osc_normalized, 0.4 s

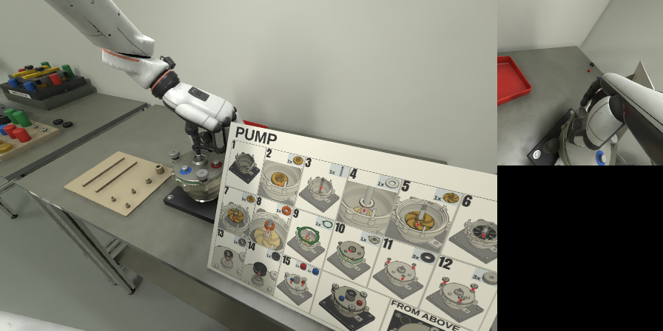R 592 -41 976, 0 -5 -100, 4 -100 5, 20, tips 25 38 155, 24 96 156, 9 62 105, -14 57 94, -31 55 85. Camera 136 -216 1321, 76 17 -63, 18 -98 -5

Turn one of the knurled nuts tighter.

[0.002, 0.000, 0.000, 0.000, 0.000, 0.000, 0.82, 0.000, 0.031, 0.000, 0.010, -0.033, -0.001, 0.000, 0.000, 0.000, 0.000, 0.000, 0.000, 0.000, 0.000, 0.000]
